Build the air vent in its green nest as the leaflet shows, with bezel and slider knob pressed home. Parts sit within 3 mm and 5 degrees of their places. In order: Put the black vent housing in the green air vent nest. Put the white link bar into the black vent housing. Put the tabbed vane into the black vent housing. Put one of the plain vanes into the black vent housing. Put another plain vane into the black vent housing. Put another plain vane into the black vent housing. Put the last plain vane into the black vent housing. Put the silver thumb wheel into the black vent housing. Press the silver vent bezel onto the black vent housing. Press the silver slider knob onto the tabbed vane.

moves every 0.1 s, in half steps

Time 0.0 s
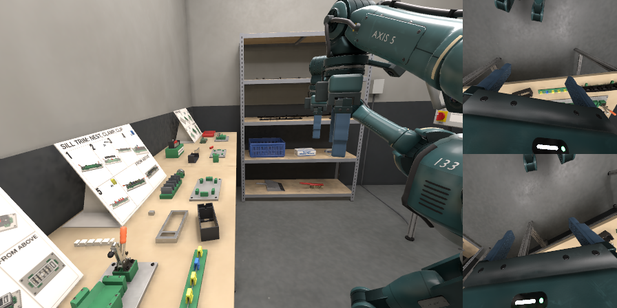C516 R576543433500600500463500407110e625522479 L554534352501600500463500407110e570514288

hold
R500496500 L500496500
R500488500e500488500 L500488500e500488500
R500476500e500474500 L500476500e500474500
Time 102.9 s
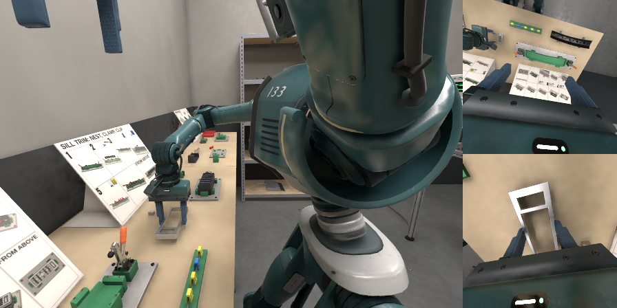C516 R457600394500600500400500503057e479529464 L464492316501600500497500400110e501472261

R500488500500502500500
R500484503500508500500
R502478507500516500500
R503468511500526500500
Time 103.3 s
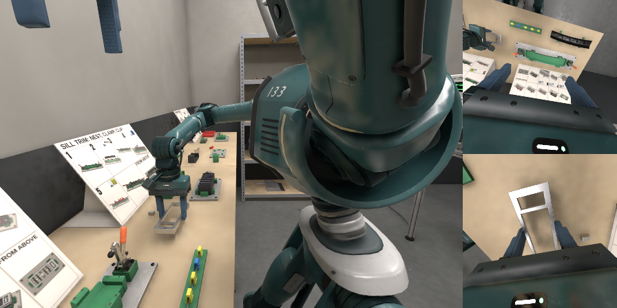C516 R458596395500600500401500512057e479527465 L464492316501600500497500400110e501472261

R504462517499534501500
R504466520500536500500
R505476521500536500500e512480519
R505486521500536500500e514486521
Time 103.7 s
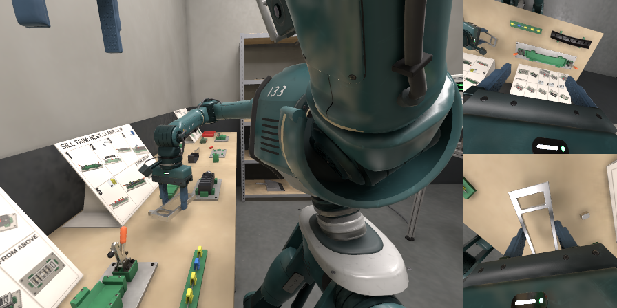C516 R459589400499600500408499539057e482523470 L464492316501600500497500400110e501472261

R505490524500538500500
R505490524500538500500
R507490525500536500500
R508490524501536499500
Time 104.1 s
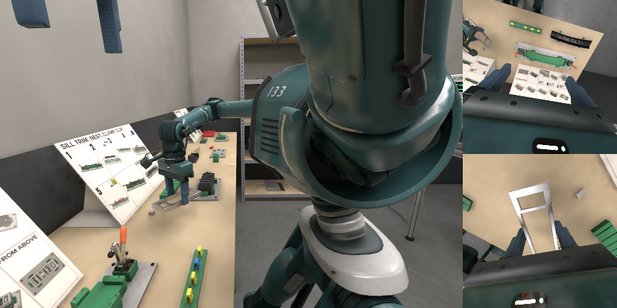C516 R460587405499600500423499563057e486522474 L464492316501600500497500400110e501472261

R505490524499536499500
R505492524500536500500
R507494522500536500500
R505492524500536500500
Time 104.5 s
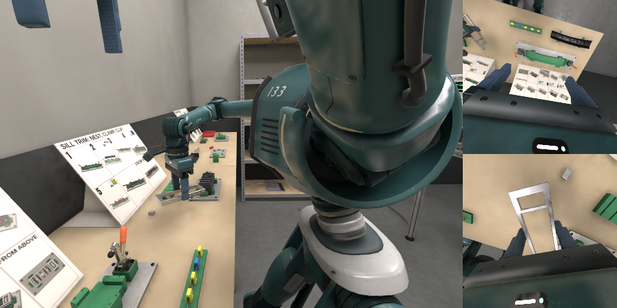C516 R462585410500600500443500582057e490522479 L464492316501600500497500400110e501472261

R507492525500538500500
R507490525500536500500
R505490524500536500500
R505490524500536500500
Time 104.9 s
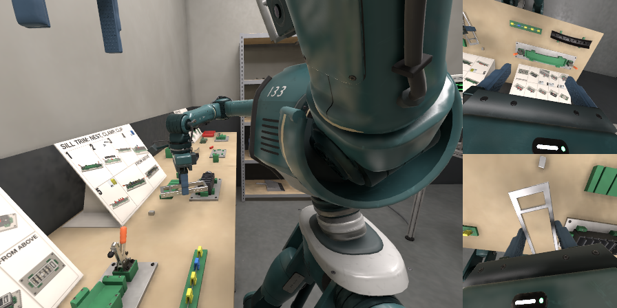C516 R463583416499600500469500595057e494521483 L464492316501600500497500400110e501472261

R505492524501536499500
R505492524501536499500e519490517
R507490522500536500500e522490517
R505490524500538500500e524494519
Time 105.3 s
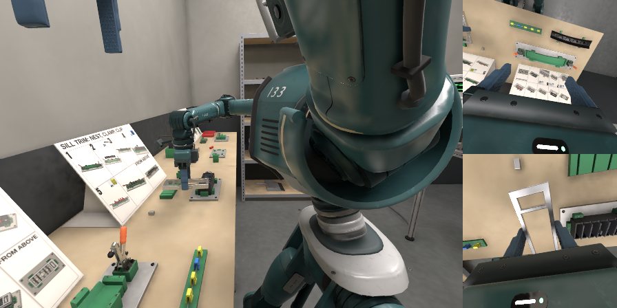C516 R465581421500600500497500600057e499520487 L464492316501600500497500400110e501472261

R505492524500538500500e522496515
R507496525500536500500e525496517
R510498528500536500500
R510500528499536499500
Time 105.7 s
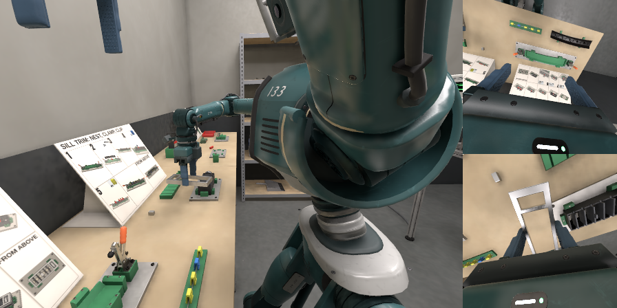C516 R466580427500600500526500597057e505519490 L464492316501600500497500400110e501472260

R508500529500536500500
R508500529500536500500
R510500531500536500500
R510502531501538499500
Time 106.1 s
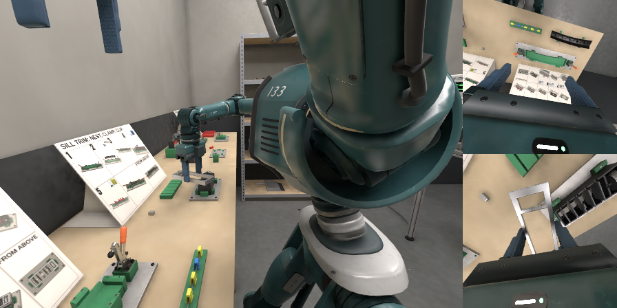C516 R468580433500600500552501586057e511520494 L464492316501600500497501400110e501472260

R510502528501538499500
R510500528500536500500
R510500531500536500500
R510502531500536500500
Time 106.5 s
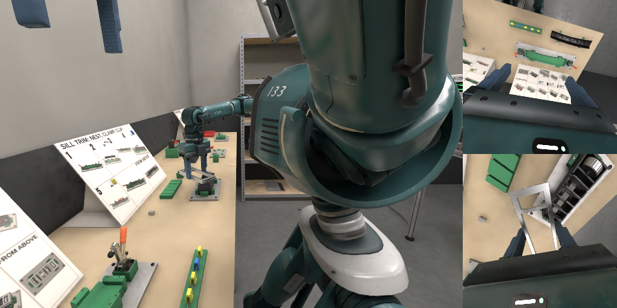C516 R471580440500600500574500567057e518520497 L464492316501600500497500400110e501472260

R510502528500536500500
R510500528500536500500
R508500529500536500500
R510502531500536500500
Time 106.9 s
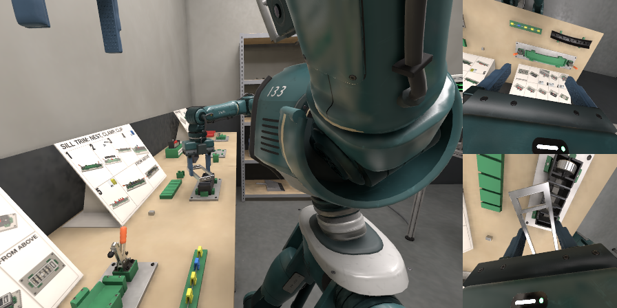C516 R473580446500600499590501544057e525520499 L464492316501600500497500400110e501472260

R511502529500536500500
R510500528500538500500
R508500529500538500500
R510506534500536500500
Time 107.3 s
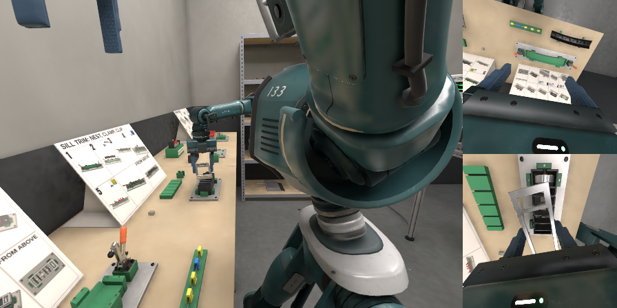C516 R475581453500600499599501517057e532520500 L464492316501600500497500400110e501472261

R512512535500534500500
R510512528500528500500
R508510521500520500500
R503512511500510500500
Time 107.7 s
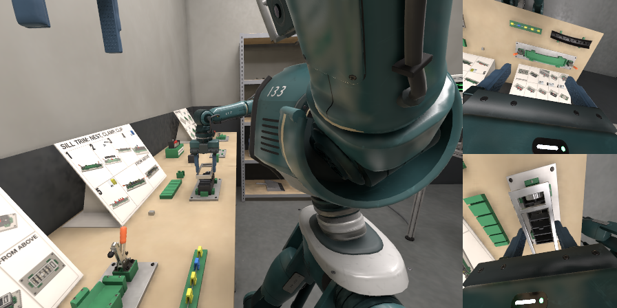C516 R477583458499600499600501498057e538519501 L464492316501600500497500400110e501472261

R502514504500504500500
R500516500
R500516500
R499514499
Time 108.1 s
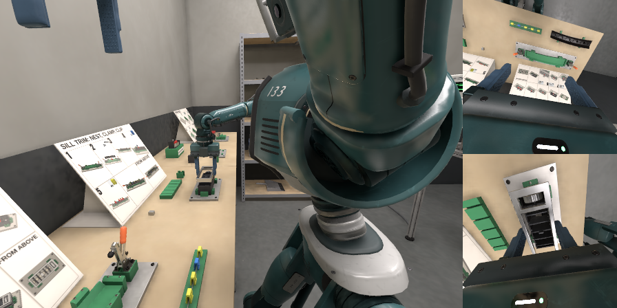C516 R477587458499600499600501497057e538520501 L464492316501600500497500400110e501472261

R499512499
R500508500
hold
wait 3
R500502500
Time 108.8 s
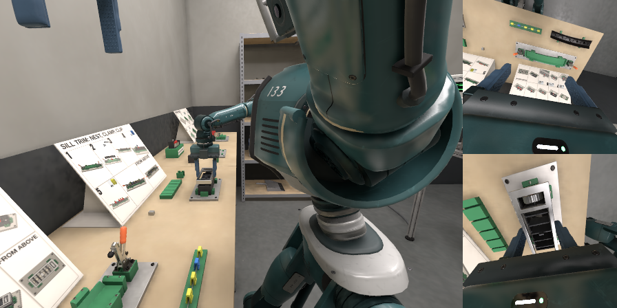C516 R477588458499600499600501497057e538520501 L464492316501600500497500400110e501472261

R499502501
R500502503499500499500
R500502503
R500504500
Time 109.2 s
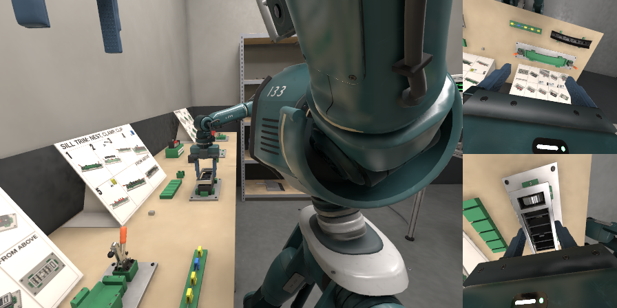C516 R477589459500600499600500497057e538520501 L464492316501600500497500400110e501472261

R500504500
R500504500
hold
R500502500
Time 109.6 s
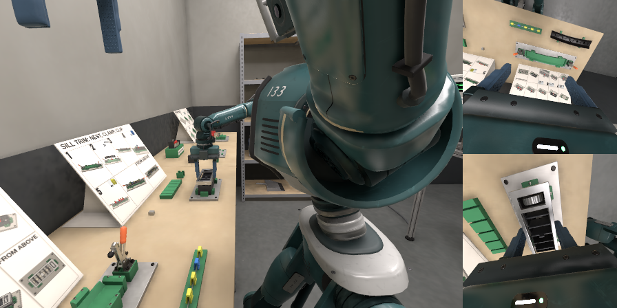C516 R477590459500600499600500497057e538520501 L464492316501600500497500400110e501472261

R500504500
R500504500
R500504500
hold
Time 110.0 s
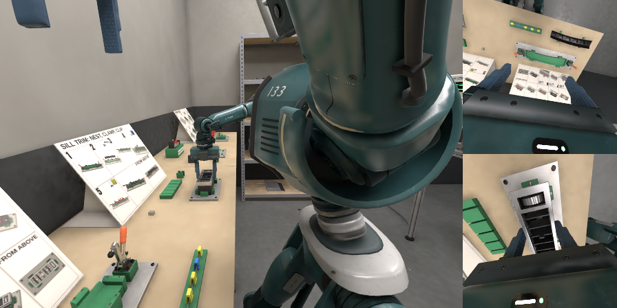C516 R477591459500600499600500497057e538520501 L464492316501600500497500400110e501472261

R500502500
R500504500
R500504500
R500506500
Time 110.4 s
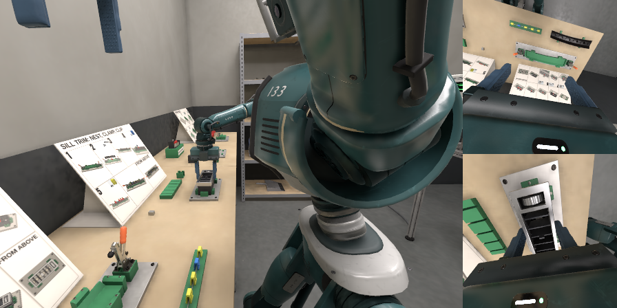C516 R477591459500600498600500497057e538520501 L464492316501600500497500400110e501472261

hold
R500500500
hold
hold
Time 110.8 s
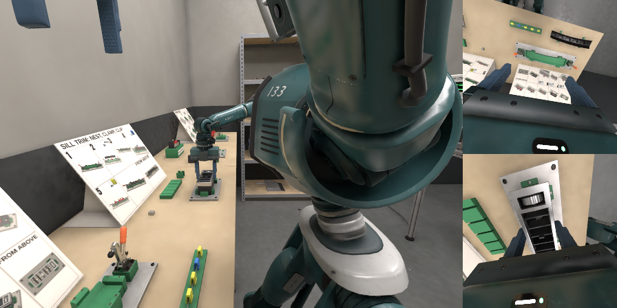C516 R477591458500600498600500497057e537520501 L464492316501600500497500400110e501472260

hold
hold
hold
R500500503
hold
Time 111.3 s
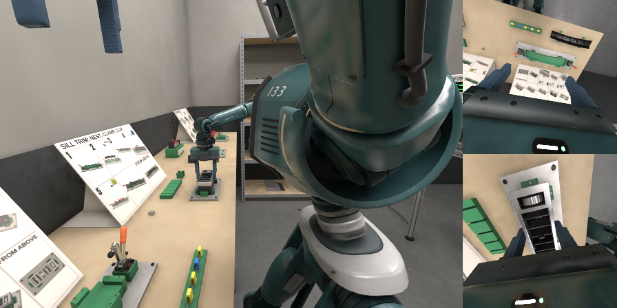C516 R477591459500600499600500497057e537520501 L464492316501600500497500400110e501472260

hold
hold
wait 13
R500500500501498501500
hold
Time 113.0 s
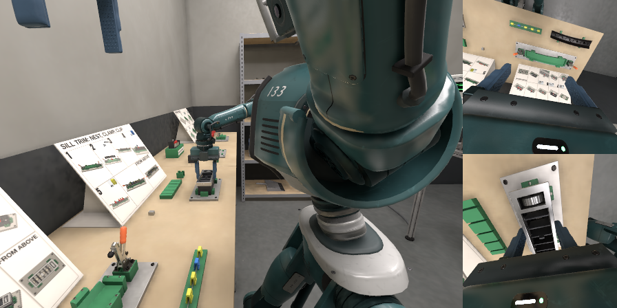C516 R477591459500600499600500497057e538520501 L464492316501600500497500400110e501472261

R501502501
R501504501
R500504500
R500506500
